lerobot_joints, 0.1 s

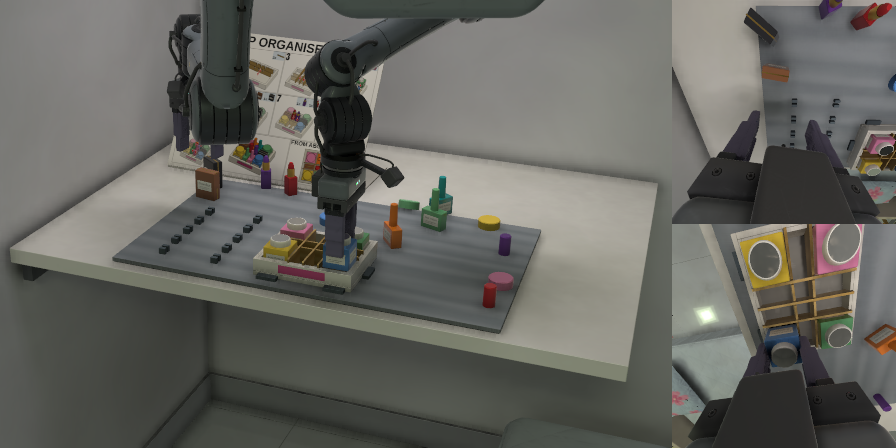R joints 57 -10 -121 94 -68 -34 133, 163 70 77, 0 0 -100, 89 -46 0, 43. L joints 8 1 4 91 3 -99 -45, 477 284 133, 0 0 -100, -61 -79 0, 66. Torso joints 584. Base. Camera -1319 312 767, 90 -14 -40, -14 -99 3
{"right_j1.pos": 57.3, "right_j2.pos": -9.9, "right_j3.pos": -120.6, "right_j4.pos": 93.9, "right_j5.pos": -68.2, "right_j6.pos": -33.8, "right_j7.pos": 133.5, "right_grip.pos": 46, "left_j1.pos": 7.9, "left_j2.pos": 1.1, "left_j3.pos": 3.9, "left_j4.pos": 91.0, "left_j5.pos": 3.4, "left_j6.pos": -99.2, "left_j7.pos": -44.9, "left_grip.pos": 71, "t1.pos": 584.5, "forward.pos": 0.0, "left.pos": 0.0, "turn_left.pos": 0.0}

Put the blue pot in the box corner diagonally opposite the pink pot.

{"right_j1.pos": 57.4, "right_j2.pos": -10.3, "right_j3.pos": -121.7, "right_j4.pos": 93.2, "right_j5.pos": -66.8, "right_j6.pos": -33.4, "right_j7.pos": 133.0, "right_grip.pos": 35, "left_j1.pos": 7.8, "left_j2.pos": 1.1, "left_j3.pos": 3.9, "left_j4.pos": 91.0, "left_j5.pos": 3.4, "left_j6.pos": -99.1, "left_j7.pos": -44.9, "left_grip.pos": 71, "t1.pos": 584.8, "forward.pos": 0.1, "left.pos": 0.1, "turn_left.pos": 0.0}
